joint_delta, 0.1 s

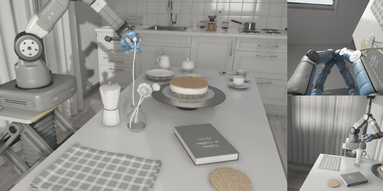R joints -42 34 101 -75 92 -1, 429 71 324, 50 -85 -15, 52 43 -74, 4, tips 0 -9 124, 8 0 122, 0 8 122, -9 0 122. Torso joints 232. Camera 741 -825 501, -28 89 -36, 96 30 0

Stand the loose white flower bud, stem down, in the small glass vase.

R501519502500494520496t499506497i497500498m498498499r507498496
